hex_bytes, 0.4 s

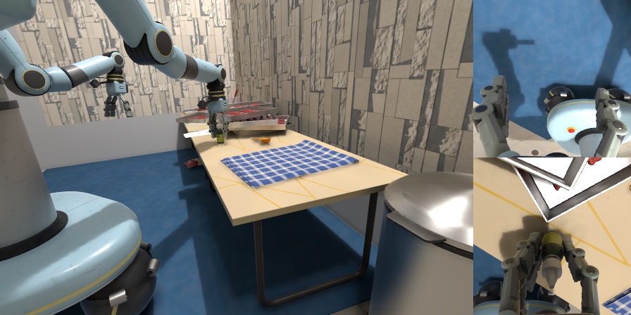R -82 216 927, -1 100 0, 88 1 -47, 29. L -516 128 1026, -7 99 -12, 88 0 -48, 104. Camera 582, -2 32 95, 100 7 0

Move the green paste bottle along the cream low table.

806804843800800800BAD8007FF800800800800000
